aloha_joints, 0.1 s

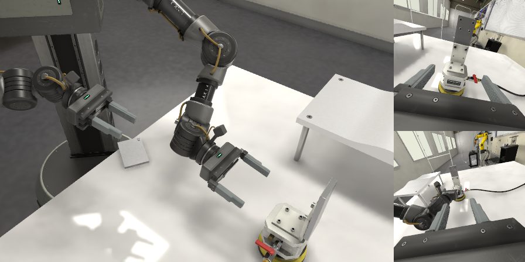R joints 59 -1 -85 94 -2 -40 -117, 523 254 293, 52 81 -26, 84 -54 0, 49. L joints 48 47 -94 79 64 -68 -118, 640 549 170, 70 69 -17, 71 -71 0, 110. Torso joints 676. Camera 1144 347 831, -73 9 -67, 12 99 1
[0.844, 0.828, -1.647, 1.372, 1.123, -1.192, -2.062, 1.00, 1.032, -0.011, -1.476, 1.642, -0.041, -0.702, -2.046, 0.45, 0.676]

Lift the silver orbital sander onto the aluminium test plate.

[0.828, 0.823, -1.614, 1.338, 1.060, -1.166, -2.014, 1.00, 1.032, -0.012, -1.476, 1.640, -0.041, -0.701, -2.047, 0.45, 0.676]
